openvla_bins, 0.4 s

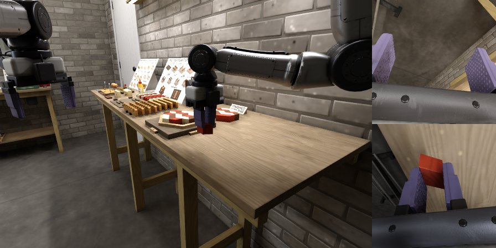R 55 -8 596, 3 95 31, 86 -19 47, 25. L -315 -40 460, 3 95 31, 57 -27 78, 94. Base. Camera 274, -3 -95 -31

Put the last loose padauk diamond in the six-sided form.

103 109 190 126 81 112 0 128 128 128 128 128 128 255 128 128 128
